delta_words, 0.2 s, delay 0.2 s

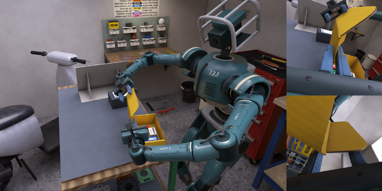R -85 501 888, 19 0 -98, 70 -70 14, 47. L -48 560 755, -17 0 99, 98 -8 17, 7. Base. Camera 1596, 0 49 87, 100 -1 0

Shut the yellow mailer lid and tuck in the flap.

R right 13 down 21 away 2 L left 3 near 1 ccw 1 tipright 1 close 2 B500500500
